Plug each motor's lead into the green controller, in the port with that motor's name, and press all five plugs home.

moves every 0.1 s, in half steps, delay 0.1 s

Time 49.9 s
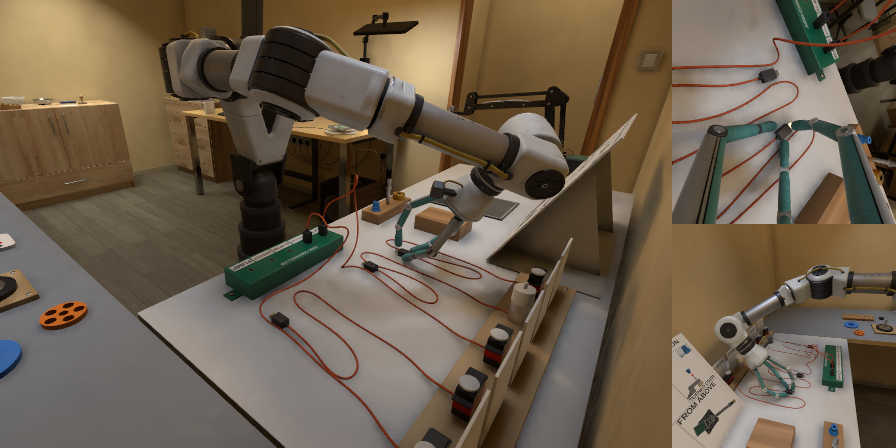C524 R535585410451580535518470594026t500481699i517510699m483510699e484503381

hold
Rt500498501m499499501
hold
Rt500503501i496498500m503497500
Rm504497500
Rt500504500i496497500m504497500
Rt500505500i496497500m504497500
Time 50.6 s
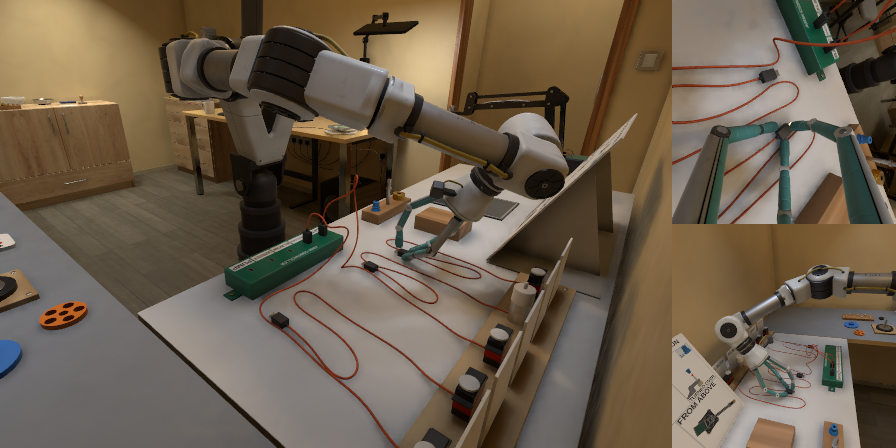C524 R535585410451580535518470594020t500485699i514508699m486509699e484503381

Rt500500501i496498500m499499500
Rt500499500i496498500m499499500
Ri496498500
Ri496498500
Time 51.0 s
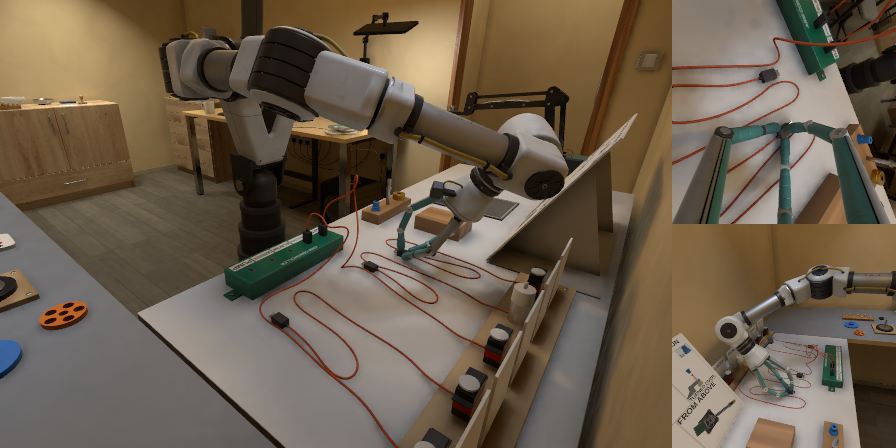C524 R535585410451580535518470594014t500486699i509505699m487509700e484503381

Rt500503500i497498499m503497499
Rt500508498i491495496m509493497
hold
R499502502500500500500t500507497m509493496
Rt500508497i490494496m510493496
Rt500509497i489494496m512492495
Rt500510497i487493495m513491495
Rt500511496i486492494m514490494
